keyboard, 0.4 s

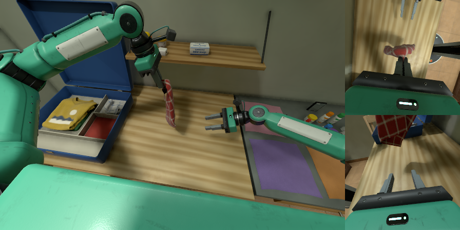R 172 513 355, -87 46 14, 16 0 99, 50. L -45 304 389, 31 95 -5, -15 0 -99, 3. Base. Head 9 52. Camera 647, 0 79 62, 100 0 0

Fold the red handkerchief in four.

L> x3
